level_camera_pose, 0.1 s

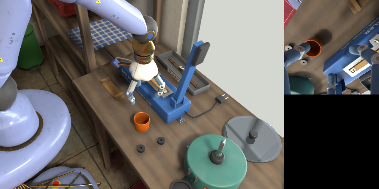R 4 640 615, -1 100 1, 65 -1 76, 83, tips 0 -55 147, 41 23 147, -41 23 147. Base. Camera 1562, 0 73 69, 100 0 0
R501660404499600501565499576083t500500500i500500500m500500500 B500500500

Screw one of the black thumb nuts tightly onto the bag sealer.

R505660390499600501558499582065t500509500i490494500m510494500
